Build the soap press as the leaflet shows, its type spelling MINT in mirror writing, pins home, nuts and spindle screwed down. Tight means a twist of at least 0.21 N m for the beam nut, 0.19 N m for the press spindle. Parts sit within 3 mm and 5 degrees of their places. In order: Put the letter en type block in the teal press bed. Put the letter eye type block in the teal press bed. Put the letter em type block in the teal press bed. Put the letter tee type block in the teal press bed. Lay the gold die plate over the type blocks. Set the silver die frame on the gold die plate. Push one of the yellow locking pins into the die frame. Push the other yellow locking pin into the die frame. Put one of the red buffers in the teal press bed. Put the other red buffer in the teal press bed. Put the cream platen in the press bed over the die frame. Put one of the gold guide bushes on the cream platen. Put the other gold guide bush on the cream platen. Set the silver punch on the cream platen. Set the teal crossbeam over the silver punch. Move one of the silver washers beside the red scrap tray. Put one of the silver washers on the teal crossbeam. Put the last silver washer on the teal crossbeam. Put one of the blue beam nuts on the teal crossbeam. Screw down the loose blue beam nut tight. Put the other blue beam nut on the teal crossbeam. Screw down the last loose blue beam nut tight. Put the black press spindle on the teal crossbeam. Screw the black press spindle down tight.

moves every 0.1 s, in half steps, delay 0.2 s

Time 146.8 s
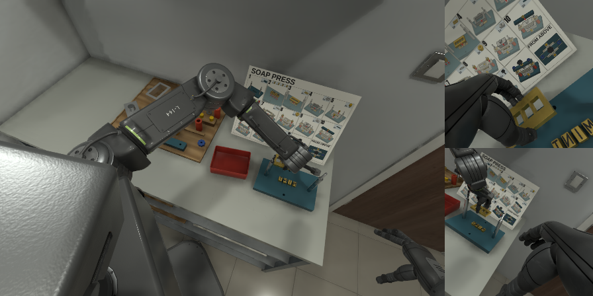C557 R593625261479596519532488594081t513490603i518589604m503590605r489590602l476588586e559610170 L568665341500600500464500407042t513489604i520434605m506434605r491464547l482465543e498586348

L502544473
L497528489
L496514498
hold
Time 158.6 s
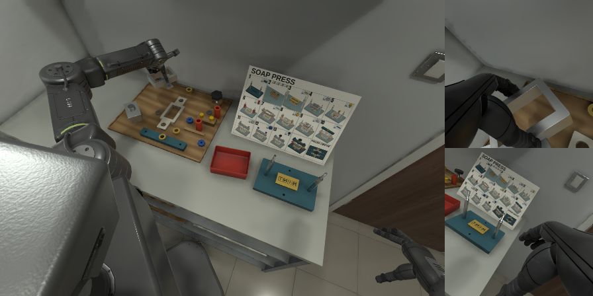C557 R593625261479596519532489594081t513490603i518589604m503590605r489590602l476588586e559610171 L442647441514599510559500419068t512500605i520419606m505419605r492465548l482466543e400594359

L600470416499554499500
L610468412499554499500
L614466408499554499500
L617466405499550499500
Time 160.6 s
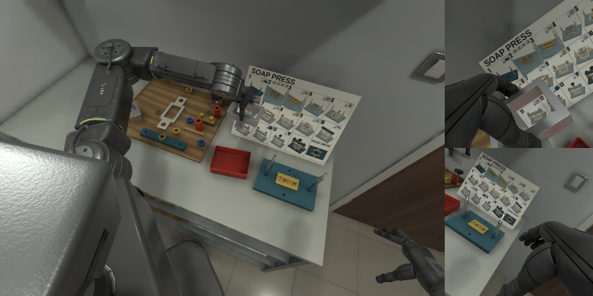C557 R593625261479596519532488594081t513490603i518589604m503590605r489590602l476588586e559609171 L528626369515599492459499409068t512500605i520419606m505419605r492465548l482466543e437584371

L606500399e644414454
L600512402t500466497r499499500e640416441
L593520409500498500500e633432434
L577530424501496499500e616462439
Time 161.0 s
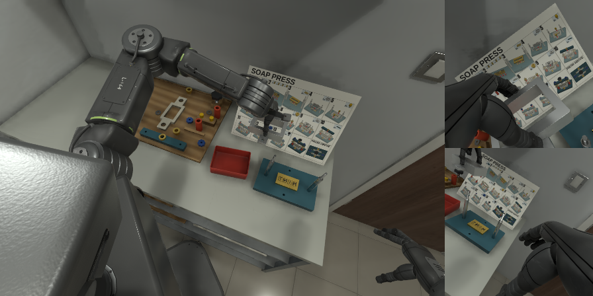C557 R593625261479596519532489594081t513490603i518589604m503590605r489590602l476588586e559609170 L545625353515598491455499411068t515500605i519419606m504420605r492464547l482465543e458573368

L562536438e596478444
L545538454501496499500e575488454
L533536468499496499500e556494463
L525532477499496499500
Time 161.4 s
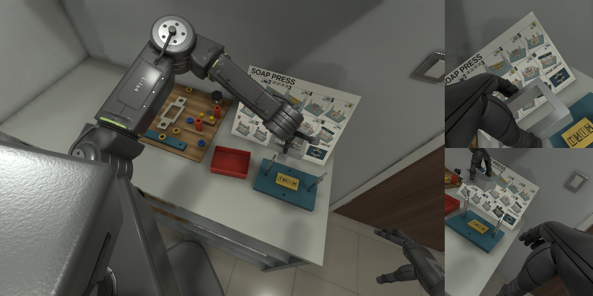C557 R594625261479596519532488594081t513490603i518589604m503590605r489590602l476588586e559609170 L559630341515599492456500410068t513500605i519419606m504419605r491464547l482465543e477565359

L520534481
L517534481500498500500t500466497i500518501m501517499
L515536483500498500500
L513536485500496500500
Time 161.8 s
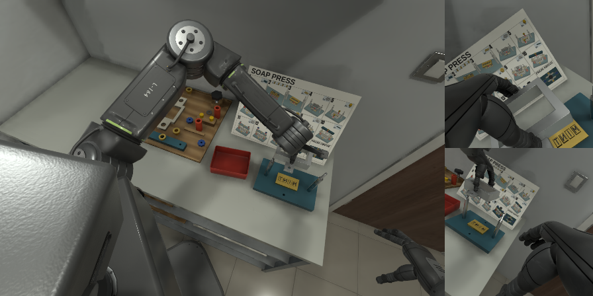C557 R593625261479596519532488594081t513490603i518589604m503590605r489590602l476588586e559609170 L564636336516598492458499409068t513500605i519419606m504419605r491464547l482465543e485565353

L512538486
L512540486
L510542488
L509548489500498497500e530532485
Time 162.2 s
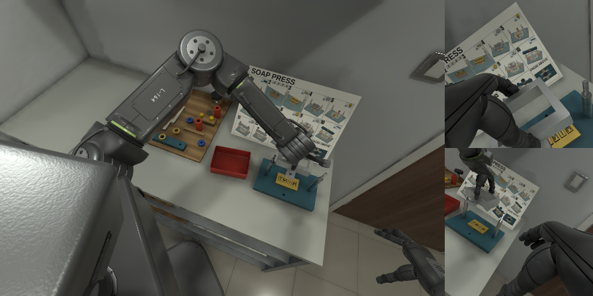C557 R593625261479596519532488594081t513490603i518589604m503590605r489590602l476588586e559609170 L567642333515599492460499408068t512500605i520419606m506419606r491464547l482465543e490568351

L509556489e530538485
L506572489e531554487
L506584492500498500500e531564487
L503592494t503467497e527568488
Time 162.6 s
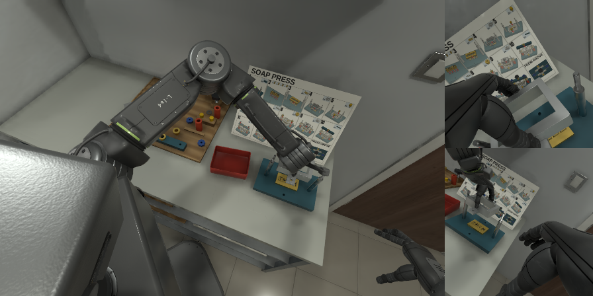C557 R593625261479596519532488594081t513490603i518589604m503590605r489590602l476588586e559609170 L569650331516598493461499408068t511500605i520419606m506419606r491464547l482465543e494573349

L502590496500498500500e524562485
L500576497e522552485
L500556497
L499532499
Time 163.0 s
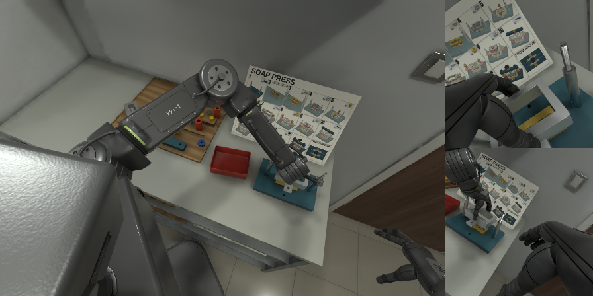C557 R593625261479596519532488594081t513490603i518589604m503590605r489590602l476588586e559610170 L570664330516599493461499408068t512500605i520419606m506419606r491464547l482465543e498582347

L497516500
hold
hold
Lt504467497
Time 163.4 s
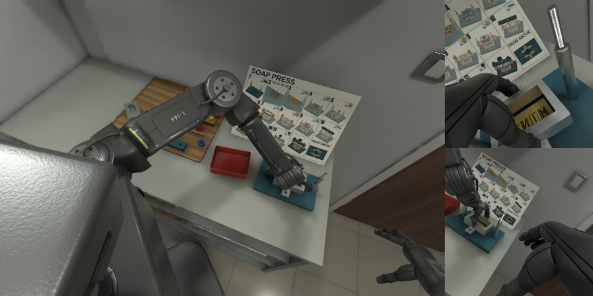C557 R593625261479596519532488594081t513490603i518589604m503590605r489590602l476588586e559609170 L571671330516598493462500408068t512500605i520419606m506419606r491464547l482465543e500587346

hold
hold
hold
L496496501
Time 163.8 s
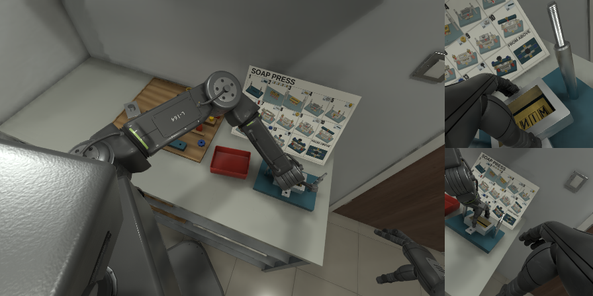C557 R593625261479596519532488594081t513490603i518589604m503590605r489590602l476588586e559609170 L571672330516598493462500408068t513500605i520419606m506419606r491464547l482465543e500587346

L494496503
hold
hold
hold
hold
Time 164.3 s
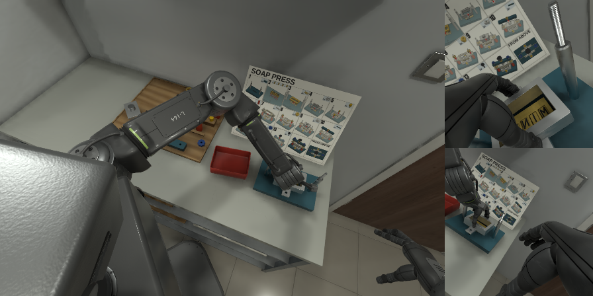C557 R593625261479596519532488594081t513490603i518589604m503590605r489590602l476588586e559609170 L570671330516598493462500408068t514500605i520419606m506419606r491464547l482465543e500587346

L497498500501500501500t501467497m499517499
L496502498504500504500
L496504498506502506500
L496506498
L496508498
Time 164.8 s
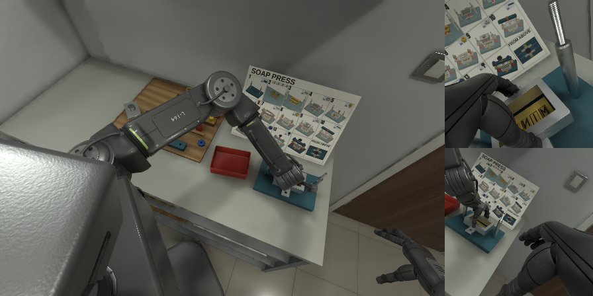C557 R593625261479596519532488594081t513490603i518589604m503590605r489590602l476588586e559609170 L570672330515599494462500408068t514500605i520419606m505419606r491464547l482465543e500587346

L497510500
L497512500
L499512501
L497510500
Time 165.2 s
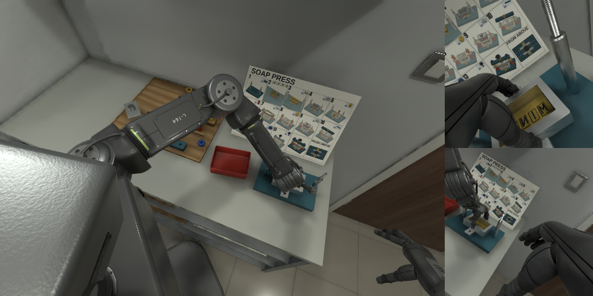C557 R593625261479596519532488594081t513490603i518589604m503590605r489590602l476588586e559609170 L570674330513599495461501408068t514500605i520419606m505419606r491464547l482465543e501589345

L497506500t500467497i499517501
hold
hold
Lt500475499i499513501m500513499
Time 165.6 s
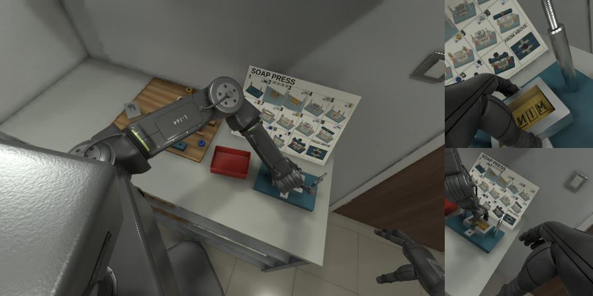C557 R593625261479596519532488594081t513490603i518589604m503590605r489590602l476588586e559609170 L570676330513599495461501408068t513500605i520419606m505419606r491464547l482465543e502590345

L497498500t500492501i500504501m500504500
L497496500t500501500i500499500m500499500
L497494500t500501500i500499500m500499500
L497488500t500501500i500499500m500498500
L497482500t500501500i500498500m500498500
L497474500t500505499i500495499m500495500r500501501l500501501
L497470500t500507499m500495500r500500503
L497476500i500497499m500496500r500501504l501502504
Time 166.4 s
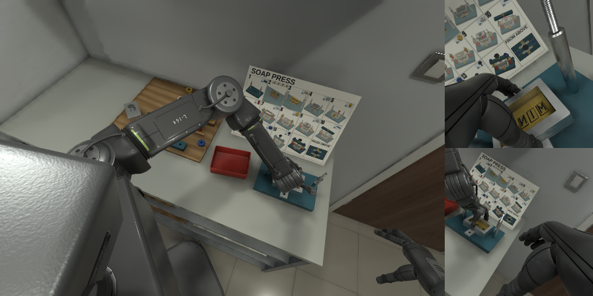C557 R593625261479596519532488594081t513490603i518589604m503590605r489590602l476588586e559609170 L570674330513599495461501408074t513503605i520416605m505416606r491464547l482465543e501589345

hold
Li500499500r501502504l501501505
L497496500r500501504
Lm500499499r500501503e506498494
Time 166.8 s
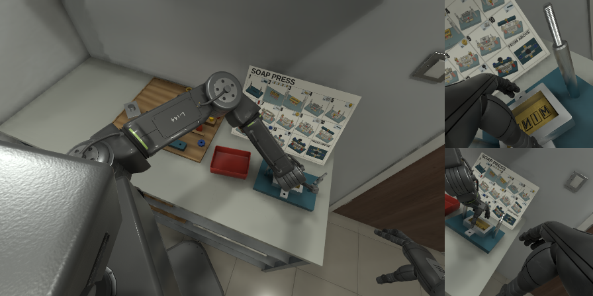C557 R593625261479596519532488594081t513490603i518589604m503590605r489590602l476588586e559609170 L570671330513599495461501408081t513510603i520412604m505411606r491465551l482467546e501587345

Ll500500501
Lr500500501l500500501
hold
L497496503
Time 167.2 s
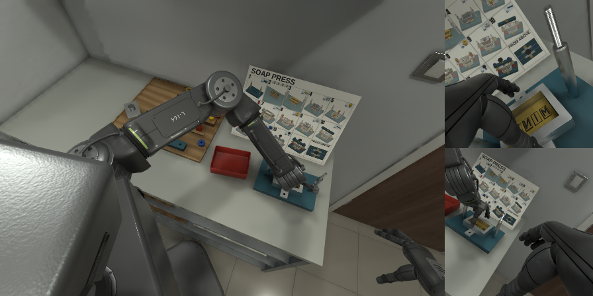C557 R593625261479596519532488594081t513490603i518589604m503590605r489590602l476588586e559609170 L570670330513599495461501408081t513510603i520411604m505411605r492466555l482467549e501587345

L498478510500506500500
L501456521500514500500t499501500
L500432547500528500500
L498414576501538501500e429462559
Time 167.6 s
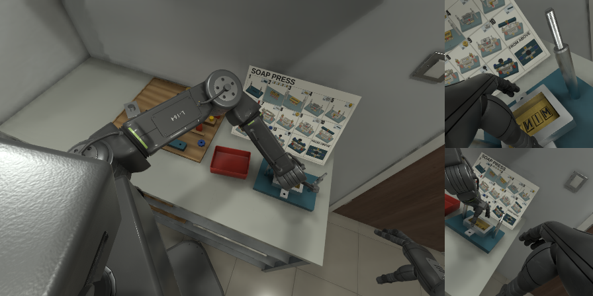C557 R593625261479596519532488594081t513490603i518589604m503590605r489590602l476588586e559609170 L570669331513599495460501408081t513510603i520411604m505410605r492466555l482467550e501586345

L495406602501546501500
L490406620501550501500
L481414628501552501500
L469426632501552501500t500495502i500503501m500504501e394490560
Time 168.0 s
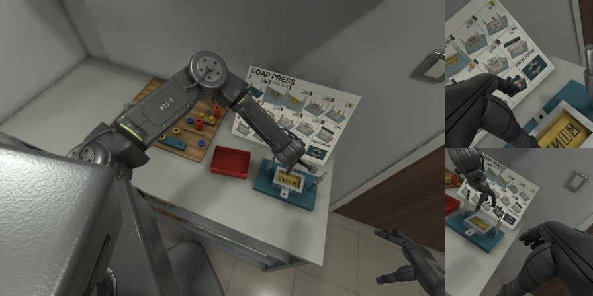C557 R593625261479596519532488594081t513490603i518589604m503590605r489590602l476588586e559610170 L571657342511599493442501418081t512511603i520411604m505410605r492466555l482467550e492580353

L453442633503552500500t500490501i500508501m500509500
L440456632503550500500t500487501i500512501m500512500
L421474625503546500500t500488500i500511500m500512500
L404490617504542502500t500489500i500510500m500512500
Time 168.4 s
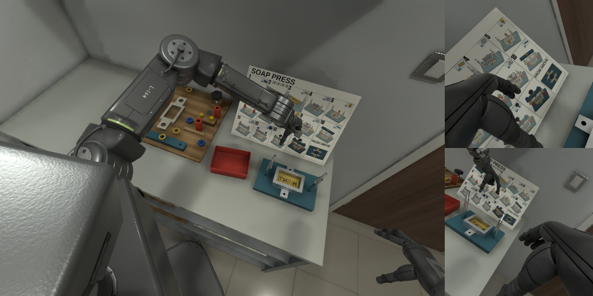C557 R593625261479596519532488594081t513490603i518589604m503590605r489590602l476588586e559610170 L566646362507599491422500437074t513503605i520417606m505417605r492466555l482467550e475577363

L389508603504538502500t500488500i500511500m500512500
L379520590504534502500t500488500i500511500m500512500e388528521
L374532579504528502500t500491500i500510500m500507500e392530514
L370538572504524502500t501493499i499503499m500504499e398534509
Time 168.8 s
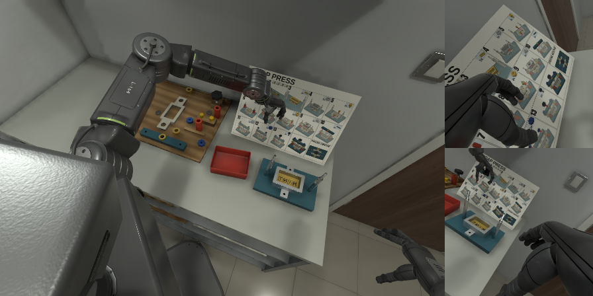C557 R593625261479596519532488594081t513490603i518589604m503590605r489590602l476588586e559610170 L552644380505600491410501456045t513489605i520432606m505432605r492466555l482467550e458580370

L368546565504520502500t500501500i500503500m500502500e400534502
L367550560504516502500t500499500i500503500
L364552558504512502500t501487497i499509499m500507499r500500499l500500499
L364552555504508502500t500499500i500501500m500502500r500500501l501500500
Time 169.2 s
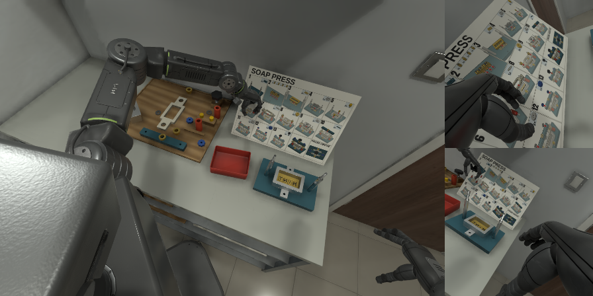C557 R593625261479596519532488594081t513490603i518589604m503590605r489590602l476588586e559610170 L532651392503600493405501468032t513483604i520438605m505438605r492466555l482467550e440585372

L363550553506504503500
L363552553506498503500r500500501l500500501
L364550552506492503500
L370548552506488503500
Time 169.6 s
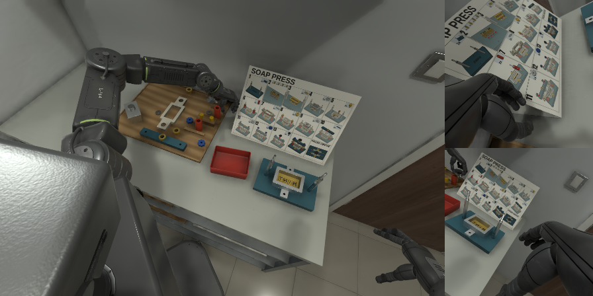C557 R593625261479596519532488594081t513490603i518589604m503590605r489590602l476588586e559610171 L511659402503600495404501472027t513480604i520441605m505441605r492466556l483467550e425591370

L381544547506484503500
L397540540504484504500
L423534529503486503500
L447528520503492503500
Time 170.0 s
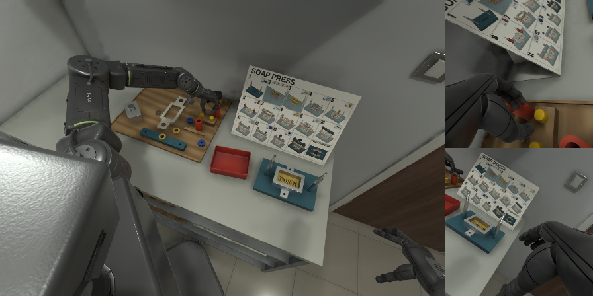C557 R593625261479596519532488594081t513490603i518589604m503590605r489590602l476588586e559610171 L492667410502600498406501466029t513482604i520440605m505440605r492466556l482467550e413594366

L470516509
L484508504
hold
hold
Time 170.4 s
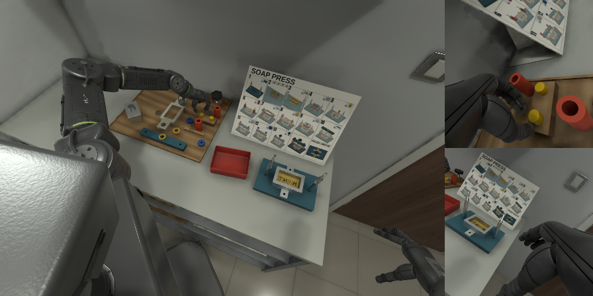C557 R593625261479596519532488594081t513490603i518589604m503590605r489590602l476588586e559610171 L484671414501600499407500462029t513482604i520440605m505440605r492466556l482467550e410595364

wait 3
L500498497
L502498496
L503498494
hold
hold
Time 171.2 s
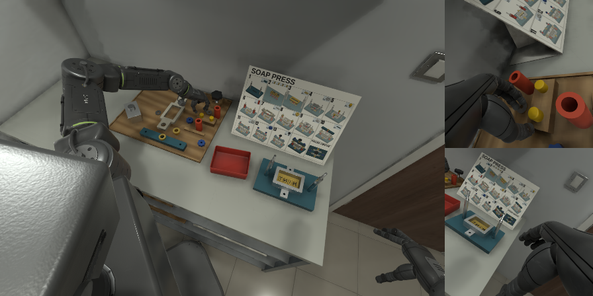C557 R593625261479596519532488594081t513490603i518589604m503590605r489590602l476588586e559610171 L483671414500600499407500462029t513482604i520440605m505440605r492466556l482467550e409595364

hold
hold
L502508490500498500500
L503518483501498501500
L503526483
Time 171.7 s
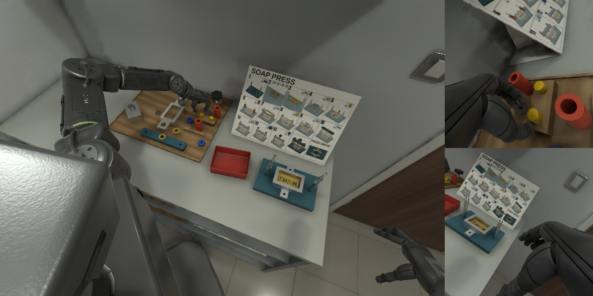C557 R593625261479596519532488594081t513490603i518589604m503590605r489590602l476588586e559610171 L483671413500600499407500462029t513482604i520440605m505440605r492466556l482467550e409595364

L503526489t500497500i500503500m500502500
L500520494t500494500i500506500m500505500
hold
Lt500495500i500506500m500505500
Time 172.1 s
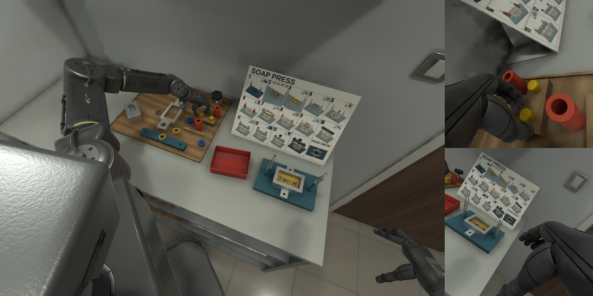C557 R593625261479596519532488594081t513490603i518589604m503590605r489590602l476588586e559610171 L484675412500600500408500461028t513481604i520441606m505441605r492466556l482467550e410595365

Lt500496500i500506500m500505500
Lt500496500i500506500m500505500
Lt500499500i500502500m500501500
Lt500494498i499503499m500501499r500500499l500500499
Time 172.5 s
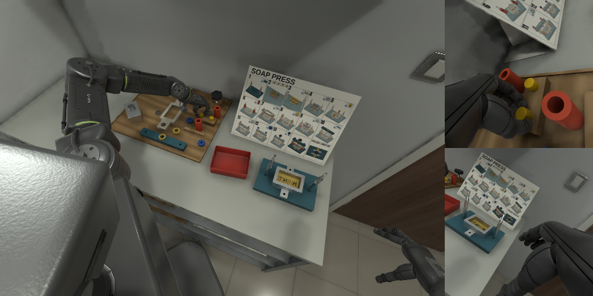C557 R593625261479596519532488594081t513490603i518589604m503590605r489590602l476588586e559610171 L484676411500600500408500461016t513475605i520448606m505447605r492466556l482467550e411595365

Lt501489497i499504498m500503498r500500497l501500498
Lt501487496i499506498m500505498
Li499506498l501500498
Li499507498m499506498r500500498l501500498
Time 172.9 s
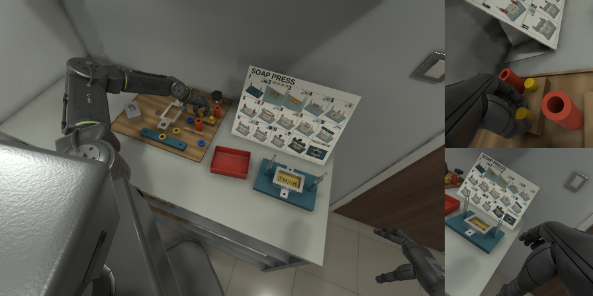C557 R593625261479596519532488594081t513490603i518589604m503590605r489590602l476588586e559610171 L484676411500600500408500461013t513474604i520449606m505447605r492466554l482467549e411595365

L500488497r500500498
L500476497r500500498l500500498
L500464497
L502460496r500500498l500500498
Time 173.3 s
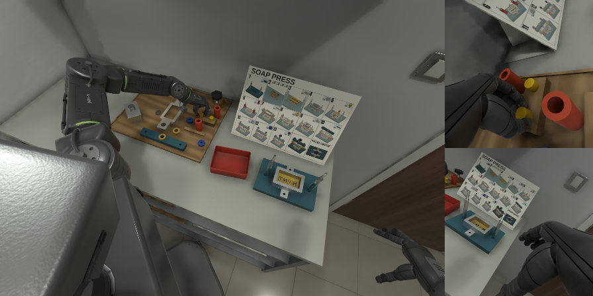C557 R593625261479596519532488594081t513490603i518589604m503590605r489590602l476588586e559610171 L484676411500600500408500461013t513474604i520449606m505448605r492466552l483467547e411595365

L506462489500504500500
L513468479500506500500
L520474472500508500500r500499498l500499499
L526478467
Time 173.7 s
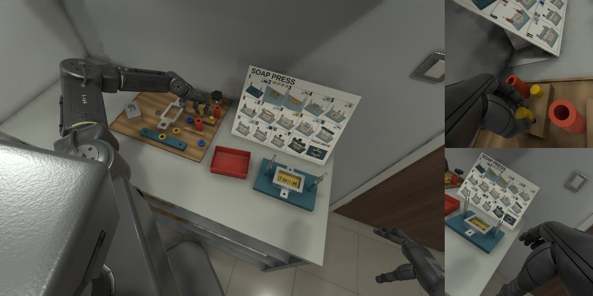C557 R593625261479596519532488594081t513490603i518589604m503590605r489590602l476588586e559610171 L485670411500600500407500462013t513474604i520449606m505448605r492466550l482467545e409595364

L526482464500506500500
L528484457
L537482443500506497500r500499499l500499499
L547480428500506497500
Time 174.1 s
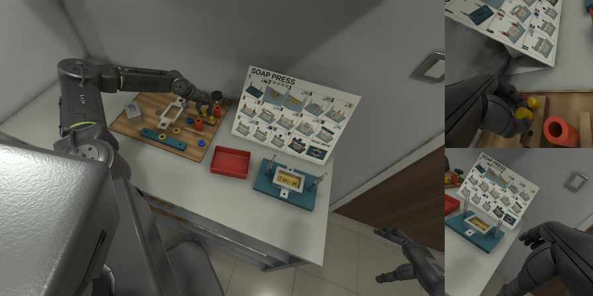C557 R593625261479596519532488594081t513490603i518589604m503590605r489590602l476588586e559610171 L488667406499600500406499465012t513474604i521449606m505448605r492466548l482466544e408594364

L560482407499508499500
L569482390500510500500
L574482380500510500500
L572482376500512500500i498508498r499499499
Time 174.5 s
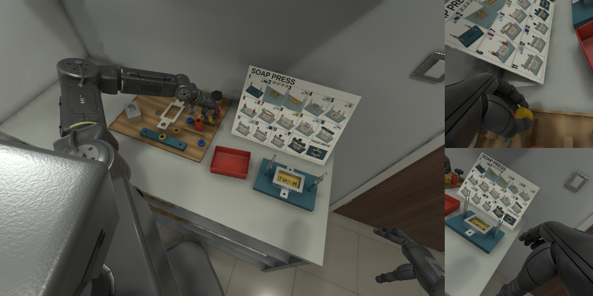C557 R593625261479596519532488594081t513490603i518589604m503590605r489590602l476588586e559610171 L496665395500600500405500469012t513474604i521449606m504448605r492465547l482465543e408594364

L571480372499512499500
L570480367499514499500
L571482366499516499500e567494527
L573482365500518500500e581492527
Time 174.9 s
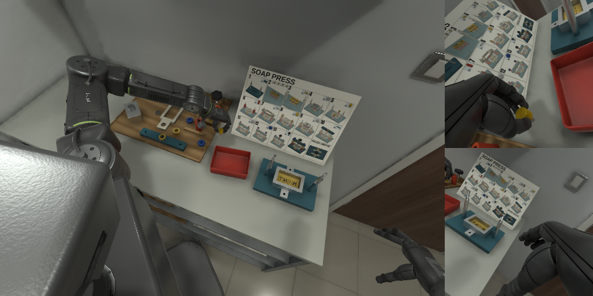C557 R593625261479596519532488594081t513490603i518589604m503590605r489590602l476588586e559610171 L507662376500600500403500474012t513474604i520450606m504448605r491464547l482465543e413594366

L570484364500520500500e594490526
L568484363500522500500e604490522
L570486364499524499500e614488518
L574490366499528499500
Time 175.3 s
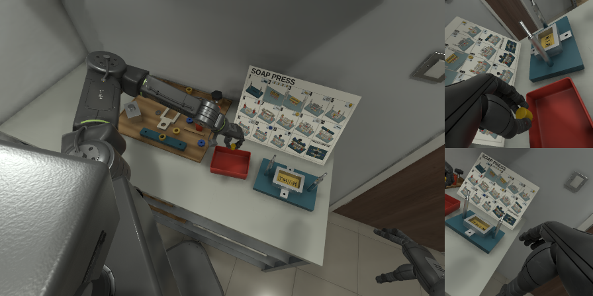C557 R593625261479596519532488594081t513490603i518589604m503590605r489590602l476588586e559610171 L519660355500600500401500484012t512474604i520450606m504448605r491464547l482465543e424593370

L582496372499530499500
L589502379499534499500
L603508394499538499500e650498484
L615512409499540499500e651496472
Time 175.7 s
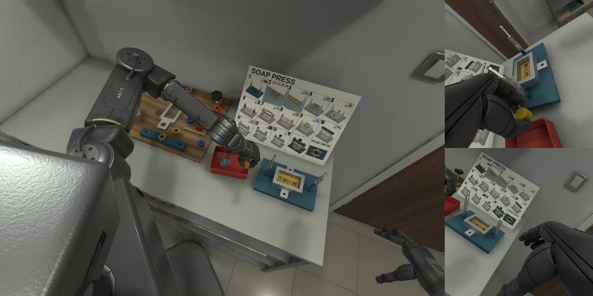C557 R593625261479596519532488594081t513490603i518589604m503590605r489590602l476588586e559609171 L530658334500600500400500498012t512474604i520450606m504448605r491464547l482465543e443591372

L626518429499542499500e648494461
L630524448499542499500e640496452
L620530466500540497500e620500449
L604534481500534497500
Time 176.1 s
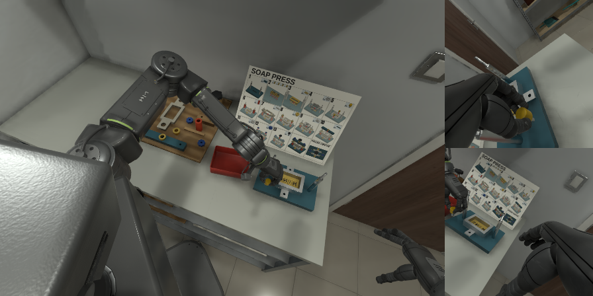C557 R593625261479596519532488594081t513490603i518589604m503590605r489590602l476588586e559609171 L548661320499600500402499520012t512474604i520450606m504448605r491464547l482465543e466591368

L572534492502524496500
L541532500
L517524503500506497500
hold
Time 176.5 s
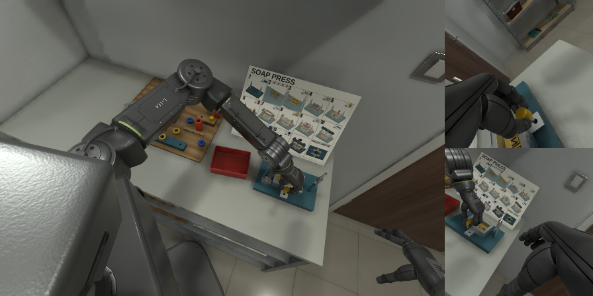C557 R593625261479596519532488594081t513490603i518589604m503590605r489590602l476588586e559609170 L564666316499600500407499537012t512474604i520450606m504448605r491464547l482465543e483591361

hold
hold
hold
hold
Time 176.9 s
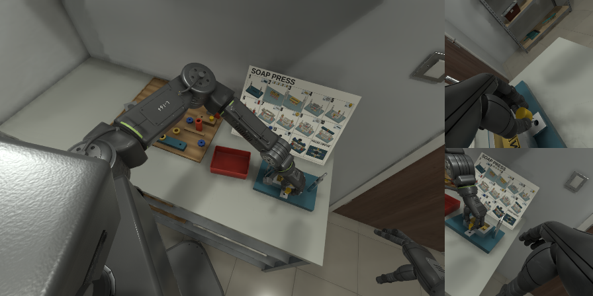C557 R593625261479596519532488594081t513490603i518589604m503590605r489590602l476588586e559609170 L565669317500600500408500538012t512474604i520450606m504448605r491464547l482465543e485593359

hold
Li498508497m501505498
L496498501
hold
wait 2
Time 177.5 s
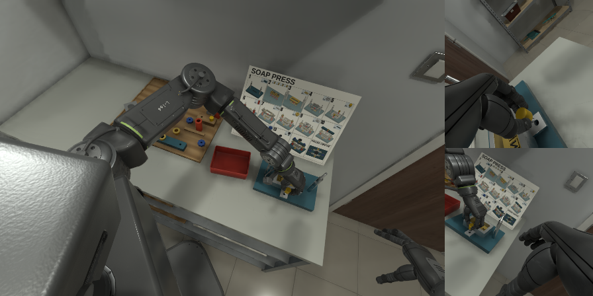C557 R593625261479596519532488594081t513490603i518589604m503590605r489590602l476588586e559609170 L565669317500600500408500538013t512474604i520450606m505448605r491464547l482465543e485593359

L496500501
L496504501
L494510503497500500500
L494512503496500501500
L496512504
L497510503
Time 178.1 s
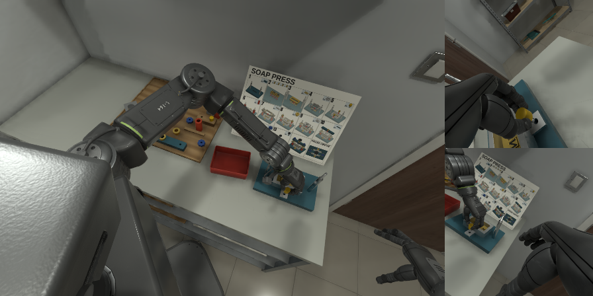C557 R593625261479596519532488594081t513490603i518589604m503590605r489590602l476588586e559609170 L565670317500600499408500538013t512474604i519450606m505448605r491464547l482465543e484593360

L497508500
L496506498
L497506497
L497508497
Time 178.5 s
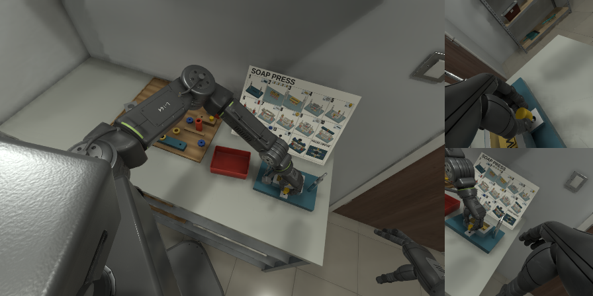C557 R593625261479596519532488594081t513490603i518589604m503590605r489590602l476588586e559609170 L565671318499600498408500538013t512474604i519450606m505448605r491464547l482465543e484594360

L497498500
hold
hold
hold
